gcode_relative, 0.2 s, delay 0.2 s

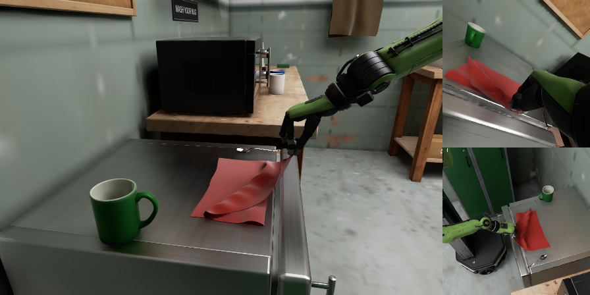R 344 -379 90, 16 -1 -99, 97 -17 16, 0, tips 16 42 126, 22 52 126, 4 55 127, -13 47 121. Camera 389 282 354, 18 -91 -37, -98 -19 -2

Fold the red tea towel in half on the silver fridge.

G91 G1 X12.1 Y-5.5 Z9.2 A-0.2 B-0.5 C-5.1 S0.4
